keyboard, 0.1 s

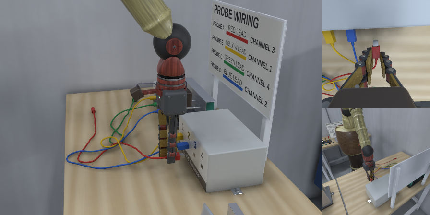R 22 442 725, -1 100 0, 24 0 -97, 17. Camera 515, 0 40 92, 100 0 0

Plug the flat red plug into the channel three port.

> d5 f1 w1 x17
